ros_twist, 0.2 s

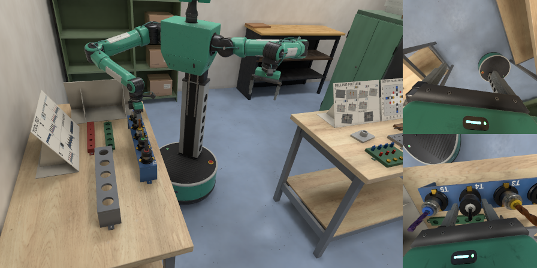R 543 -90 150, 0 0 -100, 70 71 0, 57. L 437 548 424, 0 0 -100, 0 -100 0, 110. Base. Camera 1658 649 960, -79 -25 -56, -36 93 9

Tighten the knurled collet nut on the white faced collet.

right_twist: {linear: {x: 0.002, y: 0.001, z: 0.001}, angular: {x: 0.02, y: 0.00, z: 2.06}}
right_gripper: {position: 0.057}
left_twist: {linear: {x: 0.000, y: 0.000, z: 0.000}, angular: {x: 0.00, y: 0.00, z: 0.00}}
left_gripper: {position: 0.110}
cmd_vel: {linear: {x: 0.000, y: 0.000}, angular: {z: 0.00}}
